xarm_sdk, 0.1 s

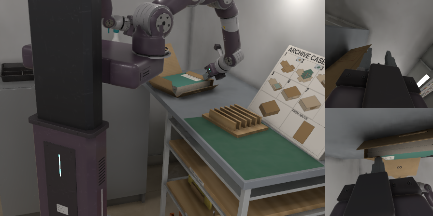R 541 -251 62, 50 61 -61, -81 57 -9, 0. L 637 93 215, 74 -61 -28, 28 -8 95, 40. Base. Camera -1028 -681 552, 86 35 -38, 40 -92 5
right.set_servo_cartesian([540.6, -250.9, 61.9, -172.0, 51.9, -118.9])
right.set_gripper_position(0)
left.set_servo_cartesian([637.0, 92.7, 214.8, 106.1, 6.4, 52.5])
left.set_gripper_position(363)
base.move(0.0, 0.0, 0.0)

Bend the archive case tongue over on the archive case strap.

right.set_servo_cartesian([540.9, -251.2, 58.1, -172.3, 51.5, -119.2])
right.set_gripper_position(4)
left.set_servo_cartesian([637.4, 92.2, 214.5, 106.2, 7.0, 52.6])
left.set_gripper_position(338)
